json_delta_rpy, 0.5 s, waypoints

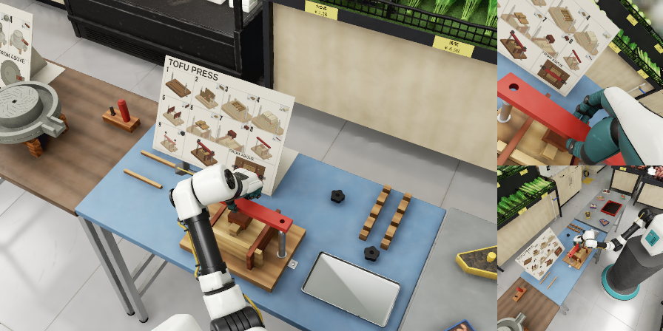R 574 -256 183, 0 0 -100, 64 -77 0, 28, tips 16 24 124, 24 67 125, 7 67 125, -10 43 56, -22 42 51. Base. Camera -174 -54 1228, 62 -19 -76, -34 -94 -4

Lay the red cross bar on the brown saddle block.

{"arm": {"position": {"x": 3.7, "y": 0.1, "z": -2.0}, "rotation": {"roll": -0.3, "pitch": 0.7, "yaw": 0.5}, "grip": 0.14, "thumb": {"thumb_x": 3.0, "thumb_y": 28.1, "thumb_z": -9.1}, "index": {"index_x": -2.0, "index_y": -13.7, "index_z": -4.0}, "middle": {"middle_x": -0.9, "middle_y": -13.7, "middle_z": -5.2}, "ring": {"ring_x": -0.2, "ring_y": -0.7, "ring_z": 0.3}, "little": {"little_x": 0.4, "little_y": 0.1, "little_z": 0.0}}, "base": {"forward": 0.2, "left": 0.2, "turn_left": 0.0}}
